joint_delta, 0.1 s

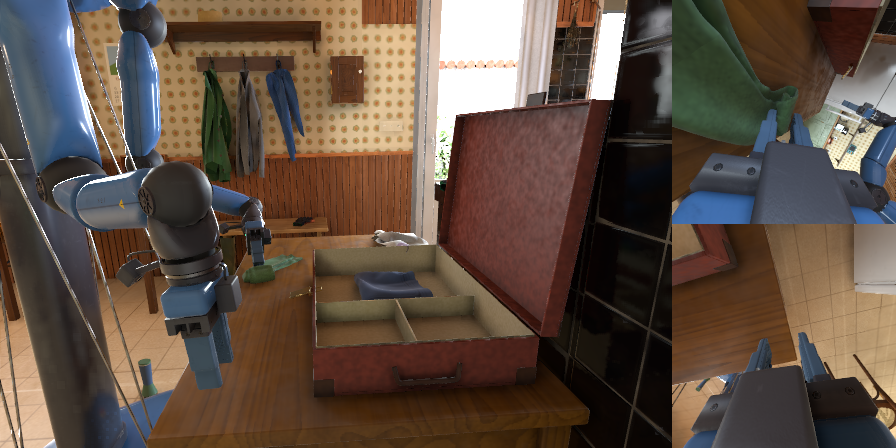R joints 41 2 96 3 -95 -37, 381 -461 100, 9 -1 -100, -5 -100 0, 40. L joints 15 -13 81 59 -80 -19, 353 94 36, 20 -82 -53, 12 -52 84, 22. Torso joints 746. Base. Camera 518 -887 388, 5 97 -24, 100 -6 -2

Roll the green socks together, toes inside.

L521501501493483492500 B500500500
